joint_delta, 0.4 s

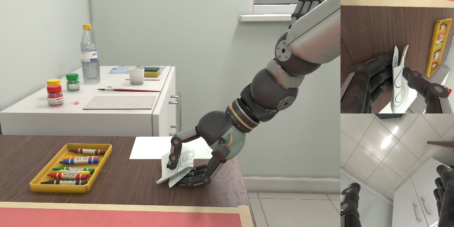R joints 133 -8 -122 69 -71 52 73, 558 51 1006, 0 0 -100, 0 100 0, 126, tips 0 -75 145, 23 74 147, 0 74 147, -23 74 147. L joints 13 109 -49 111 -19 -26 -49, 473 664 783, 58 40 -72, 59 41 70, 10, tips 0 17 145, 23 -11 147, 0 -11 147, -23 -11 147. Torso joints 584. Camera 13 1084 1088, 73 -62 -29, -65 -76 -1

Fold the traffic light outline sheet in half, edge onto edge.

R500497498497500502499500 L498478585449343605519539t500515500i500474499m500474499r500475499
